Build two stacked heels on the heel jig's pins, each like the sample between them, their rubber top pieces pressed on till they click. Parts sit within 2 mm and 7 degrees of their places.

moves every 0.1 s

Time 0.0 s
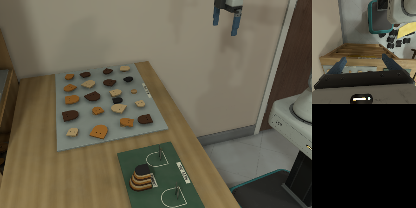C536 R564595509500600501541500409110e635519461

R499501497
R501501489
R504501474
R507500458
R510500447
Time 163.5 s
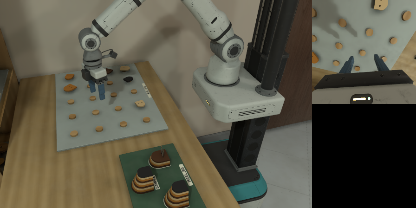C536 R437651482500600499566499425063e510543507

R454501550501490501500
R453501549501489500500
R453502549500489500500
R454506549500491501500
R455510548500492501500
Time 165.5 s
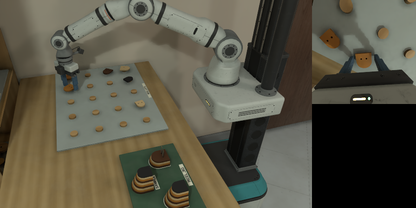C536 R396670524500600500583500444063e482577526

hold
R500499500500499500474
hold
R500500500
hold
hold
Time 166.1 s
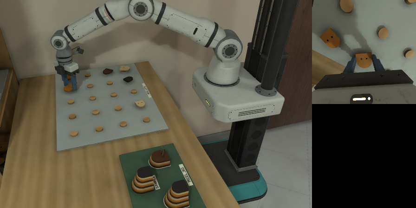C536 R396670524500600500583500445048e482577526

hold
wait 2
R501485499
R503470496
R513459486500501500500
R523459475500503500500
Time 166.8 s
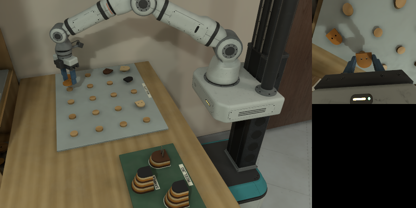C536 R399660522500600500583500444048e486570525

R533465464500505500500
R541474457500506500500
R545484453500508499500
R546490452500509499500
R546495451499510499500
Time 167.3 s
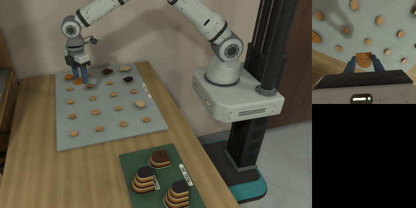C536 R420647499499600501575501434048e502549514

R546497451499510499500
R546498451500510499500
R546499451500510499500
R546500451499510500500
R546500451499510500500
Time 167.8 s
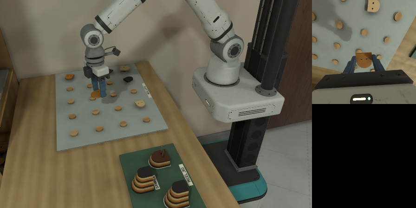C536 R445647473500600500561500421048e517539504

R546499451500510499500
R546499451500510499500
R546500451499510499500
R546500451499510500500
R546500451500510500500
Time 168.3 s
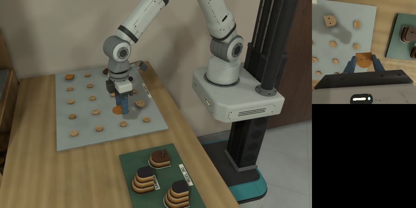C536 R469647447500600500545500411048e529535494

R547499450500510499500
R547500451499509499500
R545500452499507499500
R542500455499505500500
R537500460500503500500
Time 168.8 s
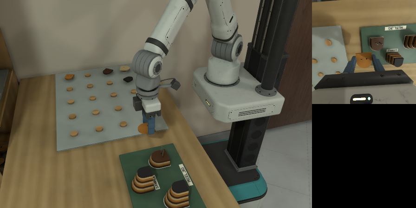C536 R494647422499600500532500405048e539536483

R529500469
R520500479499501499500
R510500489
hold
hold
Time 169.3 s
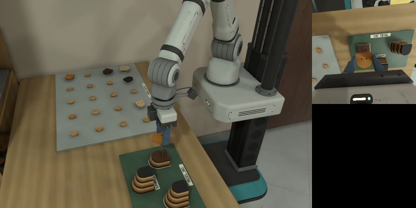C536 R503647412500600500530500405048e543537478

hold
hold
R500509500501499501500
R500519500
R500523500
R500519500
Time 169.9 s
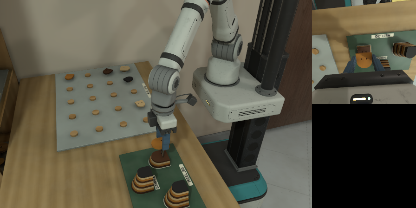C536 R503653412499600501531501405048e541540475

R500514500
R501511500
R501515500
R500521500
R500520500
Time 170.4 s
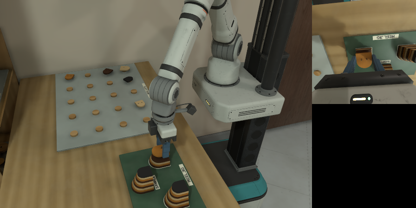C536 R503662412499600501531501405048e539543471

R500514501
R500507501
hold
hold
R500501500500500500515
R500501500500500500511
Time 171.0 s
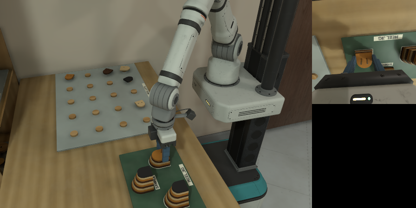C536 R503665412499600500531501405048e538545470

hold
hold
hold
hold
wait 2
R500482501
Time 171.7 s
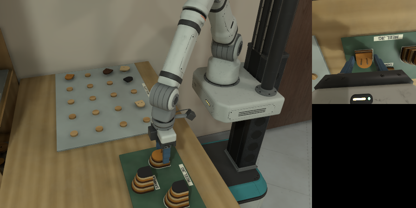C536 R503666412499600500531501405059e538545470

R498465505
R492463524500501500500
R486474546500503500500
R482486559500511500500
R481495563500520500500
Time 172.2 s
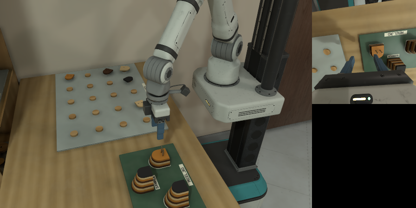C536 R498651428499600500524500403059e541534485

R481499563500530500500
R481500562500538500500
R482500560500542500500
R482500557501544500500
R482500556501545500500
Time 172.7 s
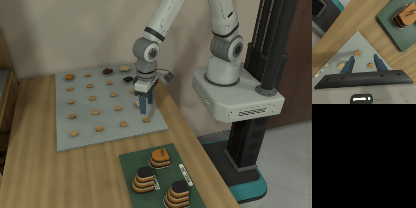C536 R488651461499600500458499409059e540528502

R482500556500545500500
R483500556500545500500
R483500556501545500500
R483500556501545500500
R482500556500545500500
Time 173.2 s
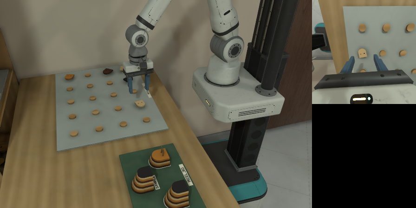C536 R479651490500600500405500470059e539526514

R482500556500545500500
R482500557501545500500
R482500557501545500500
R482500556501545500500
R482501556501544500500
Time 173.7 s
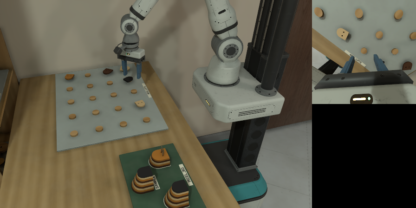C536 R470651520500600499413500550059e534527525

R483501557501544500500
R482501557500545500500
R482503558500544500500
R481507560501541500500
R481510562501536500500
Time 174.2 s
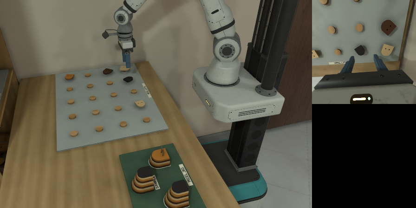C536 R461652550500600499475501597059e527531537

R483516557501526500500
R485522547501516500500
R490525530501508500500
R495523516
R498514506
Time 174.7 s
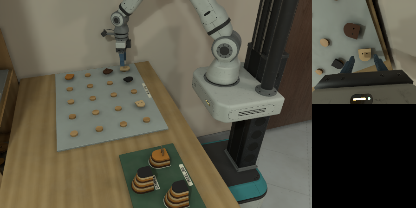C536 R454663571500600500503500600059e516539549

R499505502
hold
hold
hold
R499508500
R499515500
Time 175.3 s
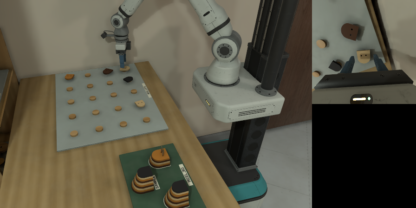C536 R454665571500600500503500600059e514541549

R499516500
R500511499
R500506499
R500502500
hold
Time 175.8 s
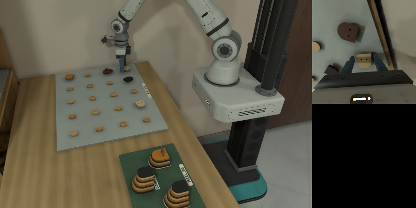C536 R454671571500600500503500600059e511543550

R501499500500501500476
hold
R500500500500500500500
hold
hold
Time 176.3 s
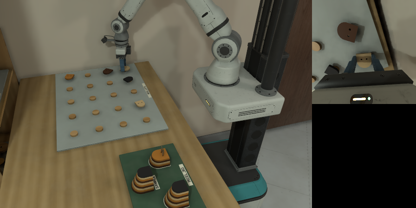C536 R454670571500600500503500600045e511543550

hold
hold
hold
R500486499
R501471496500499500500
R505461484500496500500
